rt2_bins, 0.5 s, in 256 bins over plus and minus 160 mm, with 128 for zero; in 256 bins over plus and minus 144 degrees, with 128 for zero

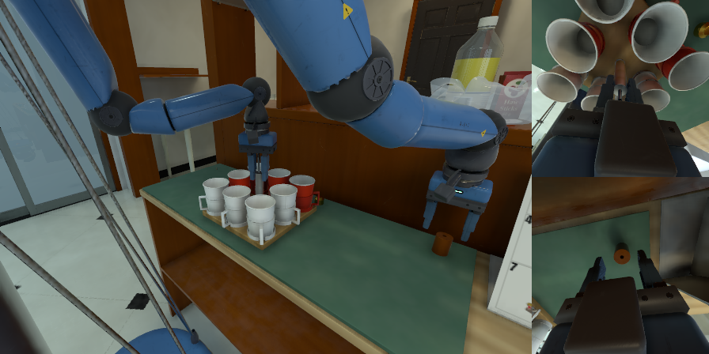R 597 -434 79, 13 0 -99, 0 -100 0, 59. L 450 2 136, 1 0 -100, 45 -89 1, 24. Base. Camera -4 -444 393, 68 63 -38, 67 -74 -2

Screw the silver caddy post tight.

0 128 128 128 128 128 128 94 129 128 128 129 128 71 199 128 128 128
